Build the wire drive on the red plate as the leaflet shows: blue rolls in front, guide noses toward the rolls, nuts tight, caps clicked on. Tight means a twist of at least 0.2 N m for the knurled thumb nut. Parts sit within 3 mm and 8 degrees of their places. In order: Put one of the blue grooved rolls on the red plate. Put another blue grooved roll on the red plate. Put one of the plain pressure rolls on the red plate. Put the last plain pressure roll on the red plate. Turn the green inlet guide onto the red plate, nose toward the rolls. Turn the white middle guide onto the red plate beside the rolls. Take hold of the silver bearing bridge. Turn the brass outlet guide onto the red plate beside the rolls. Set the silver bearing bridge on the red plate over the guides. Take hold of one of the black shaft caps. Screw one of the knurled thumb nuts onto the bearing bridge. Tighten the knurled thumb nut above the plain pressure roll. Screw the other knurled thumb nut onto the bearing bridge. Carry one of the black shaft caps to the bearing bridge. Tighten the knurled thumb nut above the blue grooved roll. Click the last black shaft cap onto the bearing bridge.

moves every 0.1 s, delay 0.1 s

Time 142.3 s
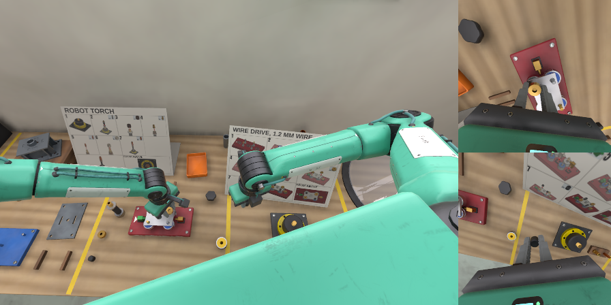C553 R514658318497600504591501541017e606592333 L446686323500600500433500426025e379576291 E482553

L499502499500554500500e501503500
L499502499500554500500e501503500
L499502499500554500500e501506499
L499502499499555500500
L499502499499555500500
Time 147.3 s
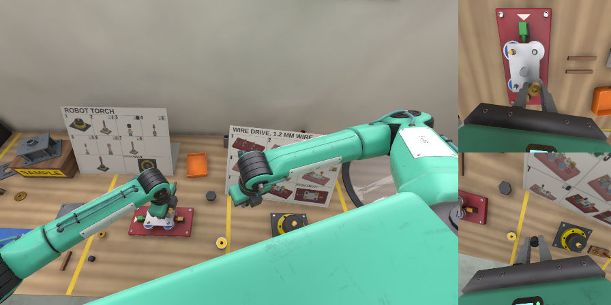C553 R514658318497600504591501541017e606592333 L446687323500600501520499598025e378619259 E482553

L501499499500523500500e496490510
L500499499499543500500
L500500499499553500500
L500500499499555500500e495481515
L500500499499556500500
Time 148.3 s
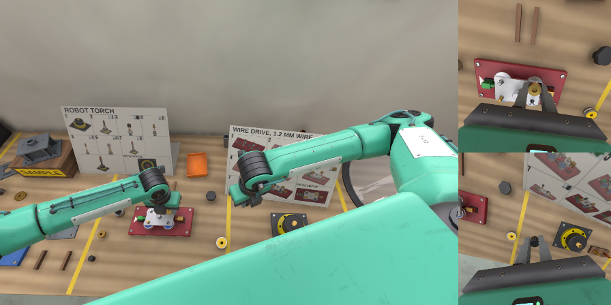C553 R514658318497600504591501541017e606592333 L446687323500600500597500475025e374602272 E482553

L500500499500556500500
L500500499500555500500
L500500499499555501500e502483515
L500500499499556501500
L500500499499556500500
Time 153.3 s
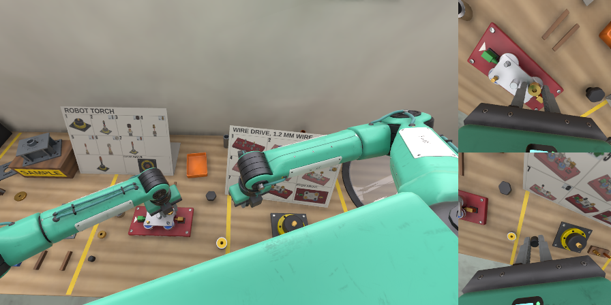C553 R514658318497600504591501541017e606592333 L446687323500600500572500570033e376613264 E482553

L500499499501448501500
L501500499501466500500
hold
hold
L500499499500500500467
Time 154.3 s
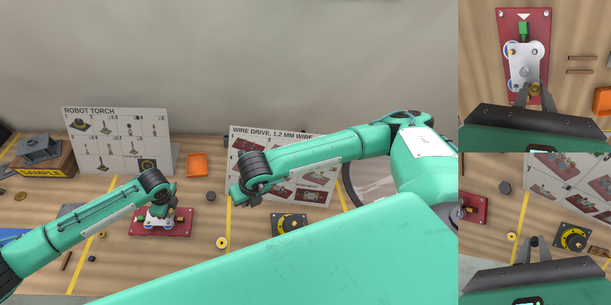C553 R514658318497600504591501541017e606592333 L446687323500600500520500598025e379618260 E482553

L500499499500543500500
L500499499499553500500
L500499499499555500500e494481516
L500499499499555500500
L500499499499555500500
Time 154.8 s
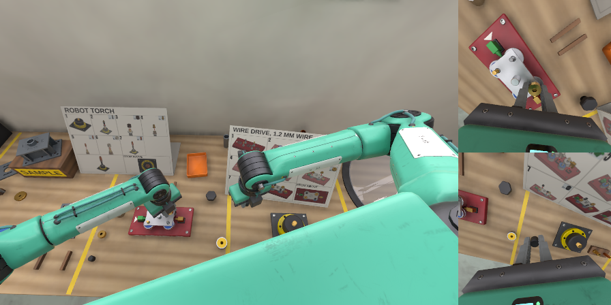C553 R514658318497600504591501541017e606592333 L447687323500600501585499553025e375609267 E482553

L500499499499556500500e498481515
L500499500499556501500
L500499500499555501500
L500499500500555500500e499482515
L500499500500556500500
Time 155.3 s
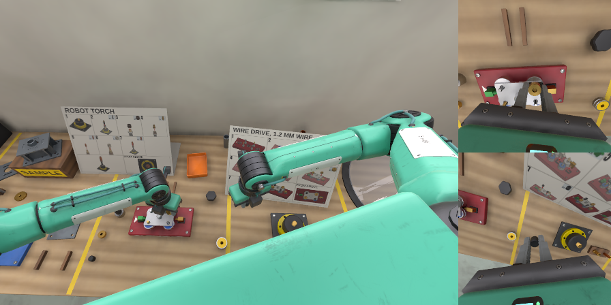C553 R514659318497600504591501541017e606592333 L446687323500600500590500457025e374600274 E482553

L500499499499556500500
L500499499499555500500
L501499499499555500500e503483514
L501499499499555500500
L501499499499556500500
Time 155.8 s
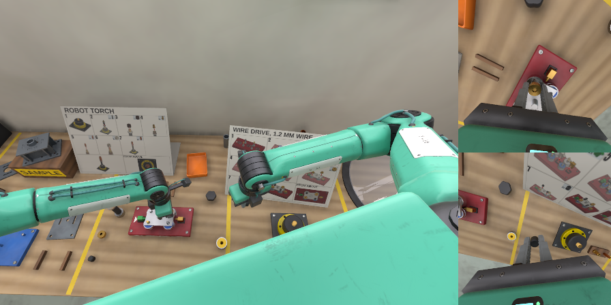C553 R514658318497600504591501541017e606592333 L446687323500600501512501401025e374591280 E482553

L500499499499556500500e505483514
L500499499499556500500
L500499498499555500500
L500499498499555500500e507484513
L500499498499555500500
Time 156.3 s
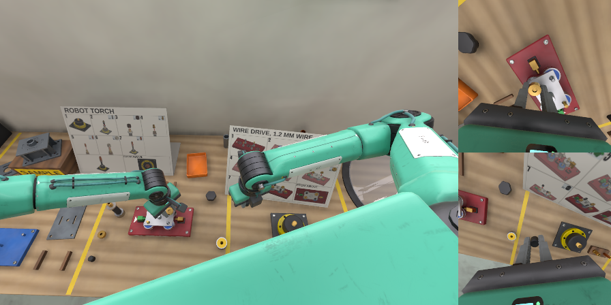C553 R514658318497600504591501541017e606592333 L446687323500600501422501438025e376583286 E482553

L500499498499555501500
L500499498499556501500
L499499498499555501500e509483513
L499499498499555500500
L499499498499552500500
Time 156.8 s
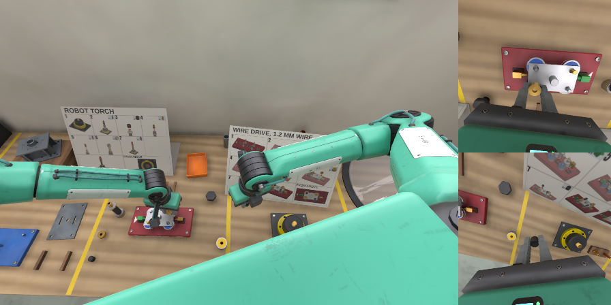C553 R514658318497600504591501541017e606592333 L447687323500600501405500532025e380574292 E482553

L499499498499534501500
hold
L499499498500502500500
hold
hold
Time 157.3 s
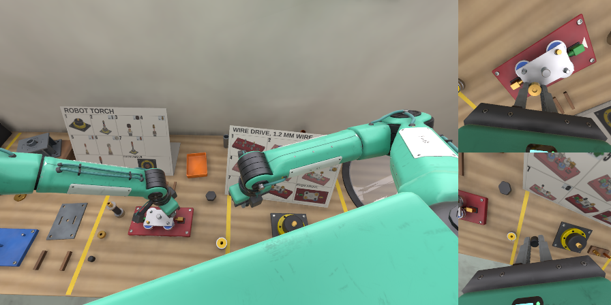C553 R514658318497600504591501541017e606592333 L447687323500600500426500567025e381572294 E482553

L498499498500499500510
L498499498500499500508
hold
hold
L500499500500496500500
L501499500500478500500
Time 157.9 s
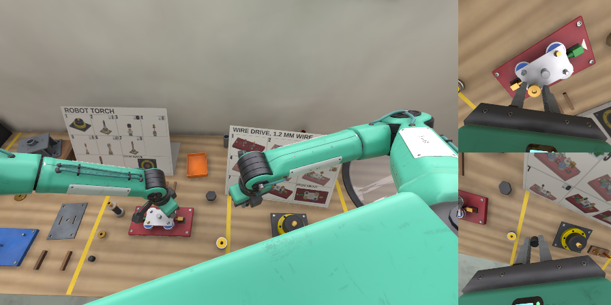C553 R514658318497600504591501541017e606592333 L446687323500600500425500566033e381572294 E482553

L500499499501459500500e496511494
L500499499501448500500
L500499499501446500500
L500500498500446500500
L500500499501446500500e495516490
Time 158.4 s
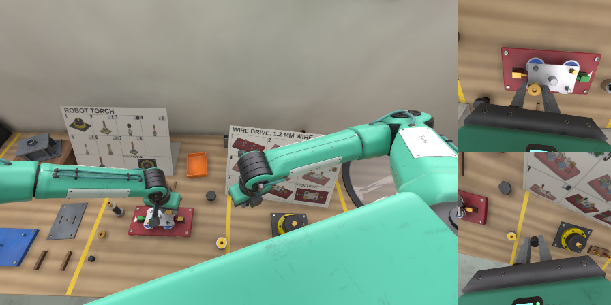C553 R514658318497600504591501541017e606592333 L446687323500600500400500494033e377580289 E482553

L500499499501446501500
L500499499501446501500
L500500499500446500500e496515490
L500500498501446500500
L500499499501447500500
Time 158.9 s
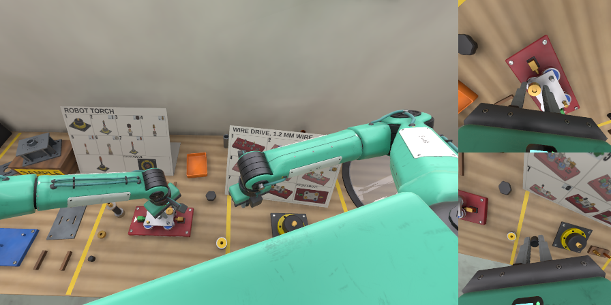C553 R514658318497600504591501541017e606592333 L446687323500600500450500413033e375587283 E482553

L500499499501446500500e498516489
L500499499501446500500
L500500499501446500500
L500500499501446500500e500517489
L500499499501446500500
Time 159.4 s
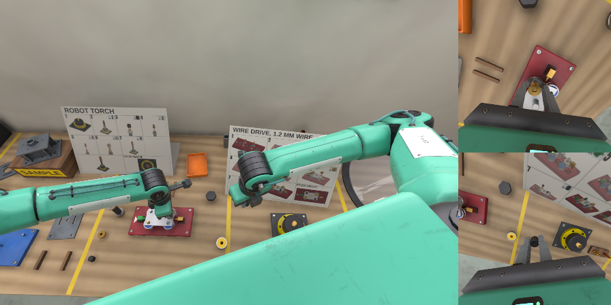C553 R514658318497600504591501541017e606592333 L446687323500600501544501410033e374596277 E482553

L501499499501446500500
L501500499500446500500e502516489
L500500499500447500500
L500499499501446500500
L500499498501446500500e502517488
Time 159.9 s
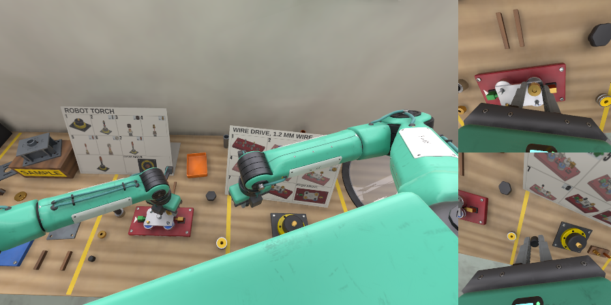C553 R514659318497600504591501541017e606592333 L446687323500600500599500487033e374605270 E482553

L500499499501446500500
L500499500501446500500
L500500499501450500500e506515489
L500500499501468500500
L500500499500487500500
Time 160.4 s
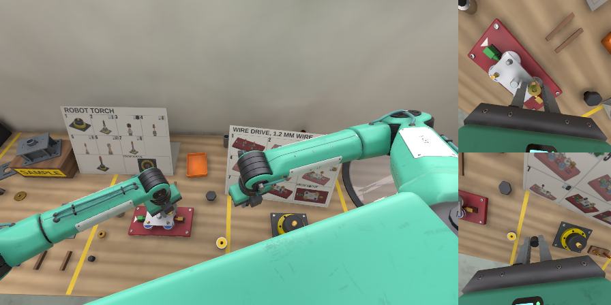C553 R514658318497600504591501541017e606592333 L446687323500600500570500572033e376613264 E482553

L500499499500498500500
L500499499500500500467
L500499499
hold
hold
hold
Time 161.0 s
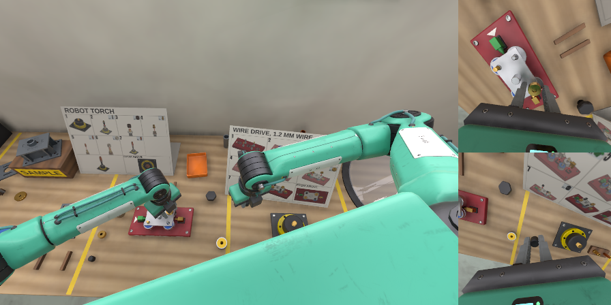C553 R514659318497600504591501541017e606592333 L446687323500600500566500575026e376613264 E482553

hold
L500499499500504500500
L500499499500523500500
L500499499500543500500
L500499499500553500500e496482515
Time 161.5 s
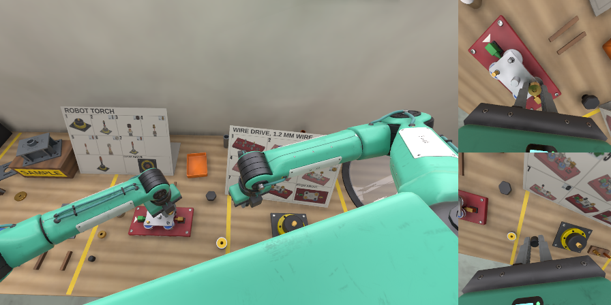C553 R514659318497600504591501541017e606592333 L446687323500600500586500551025e375610266 E482553

L500499499499554500500
L500499499499555500500
L500499499499555500500e499482515
L500499499500555500500
L500499499499555500500
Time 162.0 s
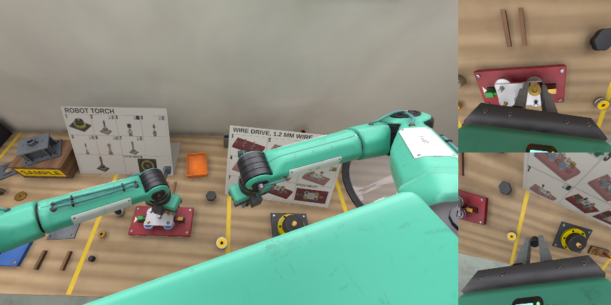C553 R514658318497600504591501541017e606592333 L446687323500600501589500455025e374601273 E482553

L500499499499555500500e501483515
L500499499499555500500
L500499499500555500500
L500499499499555500500e504483514
L500499499499556500500
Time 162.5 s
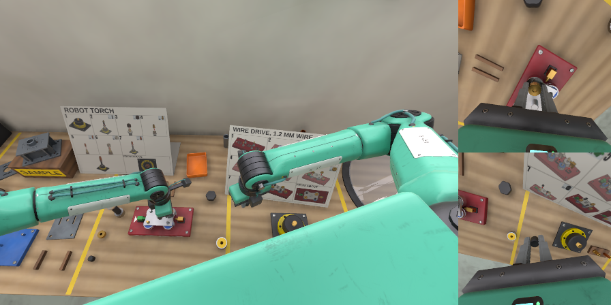C553 R514658318497600504591501541017e606592333 L446687323500600501510501401025e374592280 E482553

L500499499499555500500
L500499499499555500500e504483513
L500499499499555500500
L500499499499555500500
L500499498499552500500e506484512
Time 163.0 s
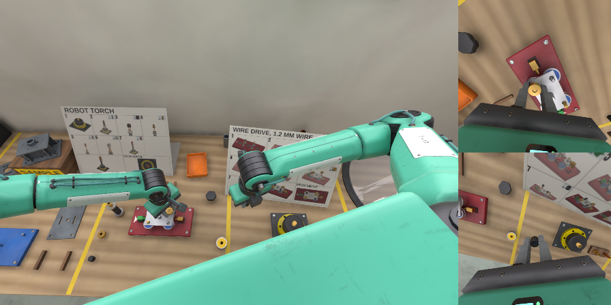C553 R514658318497600504591501541017e606592333 L446687323500600501422501437025e376583286 E482553

L500499498500533501500
L499499499500514501500
L499499499500503500500
hold
L499499499500502500500
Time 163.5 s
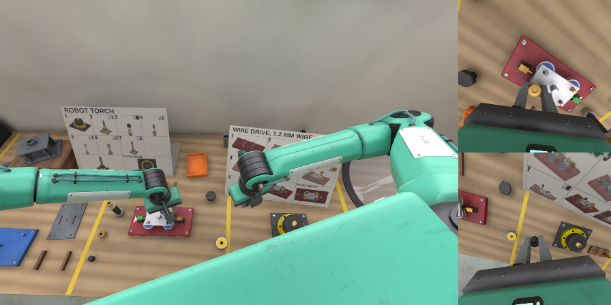C553 R514658318497600504591501541017e606592333 L446687323500600500407500463026e377581288 E482553

L499499499500511500500
L499499499500519500500
L499499499500515500500
hold
hold
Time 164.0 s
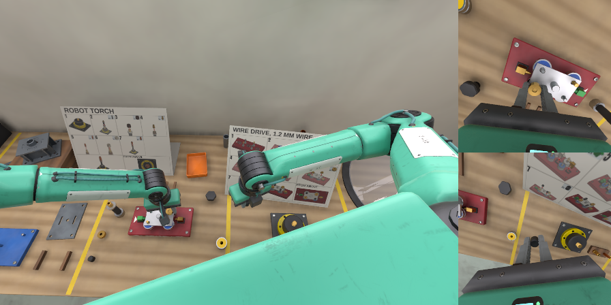C553 R514658318497600504591501541017e606592333 L446687323500600501402500481026e377579289 E482553

L499499498500511500500
L499499498500520500500
L499499498500516501500
hold
hold
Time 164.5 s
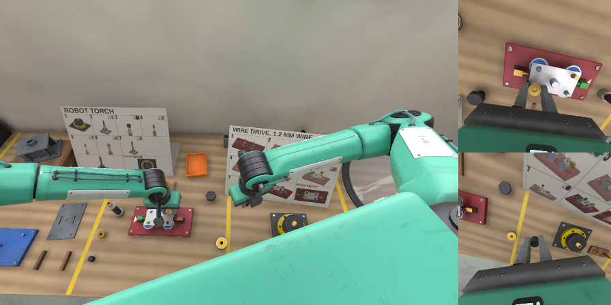C553 R514658318497600504591501541017e606592333 L446687323500600501400500500025e378578290 E482553

L499499498500501500510
L499499498500501500508
hold
hold
hold
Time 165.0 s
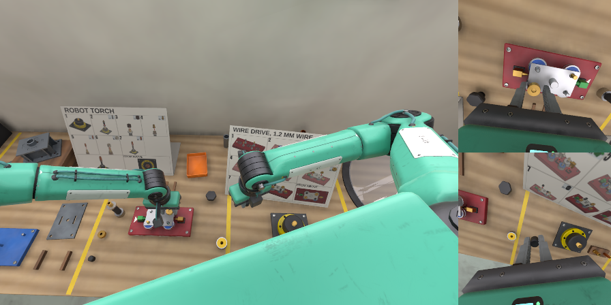C553 R514658318497600504591501541017e606592333 L446687323500600501400500500035e378578290 E482553

hold
hold
hold
L500485498500495500500
L498470498500488500500
L488460496500472500500e481479489
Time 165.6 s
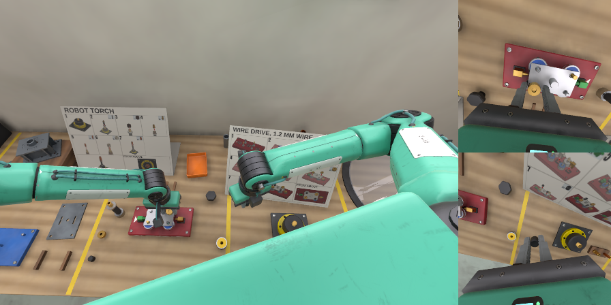C553 R514658318497600504591501541017e606592333 L446683323500600501400500496033e376575289 E482553

L476460492500457500500e472479479
L463469489500449500500
L453482486500447500504
L447493484500447500500
L446498484500447500500
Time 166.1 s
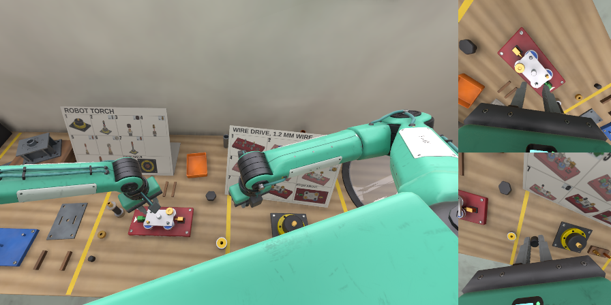C553 R514658318497600504591501541017e606592333 L429669318500600500434500425037e358569271 E482553

L447500483500448500500e474499456
L447500484500448501503
L447499484500448501500
L448502484500448500500
L450510485501448500500e488502463
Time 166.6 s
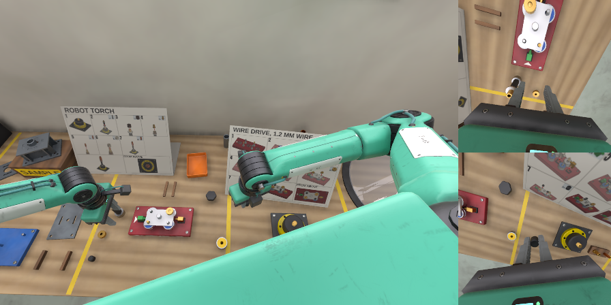C553 R514658318497600504591501541017e606592333 L401669311500600500523500403040e346569246 E482553

L454521486500448501500e493506473
L468534491500451501500e500515490
L482544495500457501500e505522502
L493542498500474501500e507522508
L498532498e507517510
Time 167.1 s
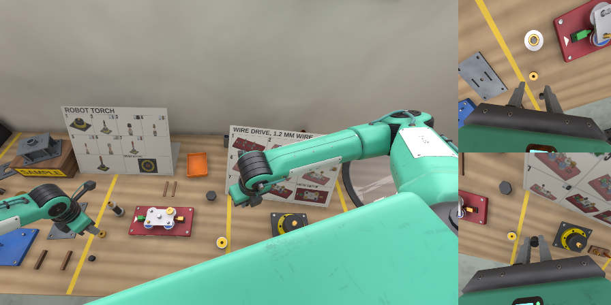C553 R514658318497600504591501541017e606592333 L384685306500600500588500453040e346576241 E482553

L501518499501499500500
L501506499
hold
hold
hold
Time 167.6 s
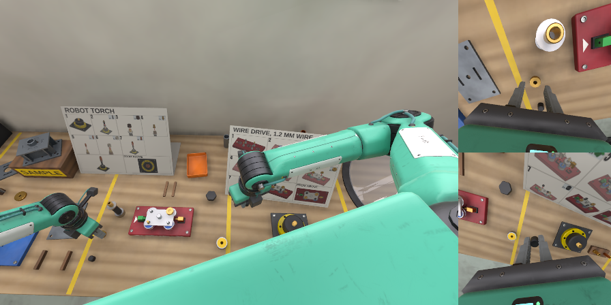C553 R514658318497600504591501541017e606592333 L383692306500600500590500456040e347579242 E482553

hold
hold
L502499500
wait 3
L501506500
L502513501
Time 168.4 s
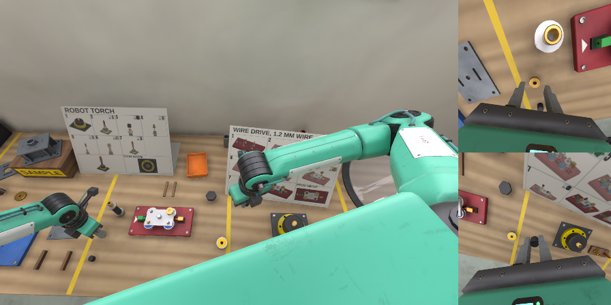C553 R514658318497600504591501541017e606592333 L384692306500600501590500456040e347579243 E482553

L502515500
L501512500
L500510499
L501507499
L501503499
